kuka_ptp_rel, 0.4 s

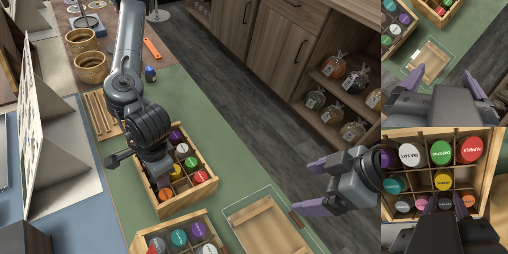R joints 16 4 -24 64 -39 -75 -82, 456 -101 860, 0 0 -100, 61 80 0, 43. L joints 30 40 -42 79 -80 -16 1, 430 228 969, -11 -41 -91, -97 25 0, 94. Torso joints 652. Base. Camera 711 61 1415, -61 -19 -77, -31 95 1

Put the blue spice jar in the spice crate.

R: PTP_REL {A1 -3.14, A2 -1.86, A3 5.87, A4 7.89, A5 -5.18, A6 -7.37, A7 1.89}
R: GRIP(39.0)
L: PTP_REL {A1 -0.05, A2 0.02, A3 0.01, A4 0.06, A5 0.01, A6 0.00, A7 0.02}
